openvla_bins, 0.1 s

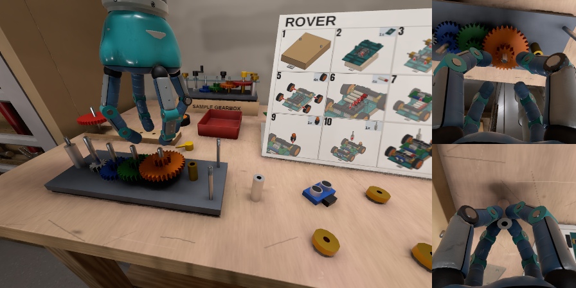R 560 68 197, 0 86 51, -59 -42 70, 10, tips 0 -11 123, 12 0 123, 0 13 123, -12 0 123. L -86 -21 219, -5 88 48, 75 -28 60, 40, tips 0 27 123, 27 0 123, 0 -27 123, -27 0 123. Base. Head -5 31. Camera 200, 0 -86 -52

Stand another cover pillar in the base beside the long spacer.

128 128 128 128 128 128 0 128 128 128 128 128 128 128 128 128 128 128 128 126 126 129 129 130 128 61 128 128 128 128 128 128 128 128 128 128 128 128 128 128 128 128 128
